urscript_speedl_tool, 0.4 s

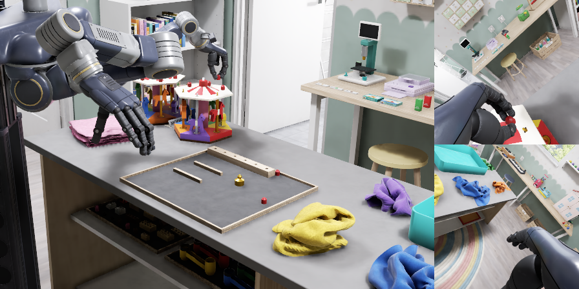R -175 429 1148, 2 100 0, 93 -2 -37, 96, tips 15 -12 123, 21 106 124, 4 106 125, -13 107 122, -28 104 102. L 15 567 2222, 6 100 6, -77 8 -63, 9, tips 15 -35 124, 24 -58 126, 7 -59 125, -10 -42 58, -22 -42 53. Base. Camera 816, 1 35 94, 100 -2 0

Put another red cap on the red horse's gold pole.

speedl(in_tool([0.000, 0.000, 0.000, 0.00, 0.00, 0.00]), a=5) # right
rq_move(0) # right
set_thumb([0.000, 0.000, 0.000]) # right
set_index([0.000, 0.000, 0.000]) # right
set_middle([0.000, 0.000, 0.000]) # right
set_ring([0.000, 0.000, 0.000]) # right
set_little([0.000, 0.000, 0.000]) # right
speedl(in_tool([-0.017, -0.006, 0.000, 0.00, 0.00, 0.00]), a=5) # left
rq_move(255) # left
set_thumb([0.000, 0.000, 0.000]) # left
set_index([0.000, 0.000, 0.000]) # left
set_middle([0.000, 0.000, 0.000]) # left
set_ring([0.000, 0.000, 0.000]) # left
set_little([0.000, 0.000, 0.000]) # left
set_base([0.000, 0.000, 0.000])
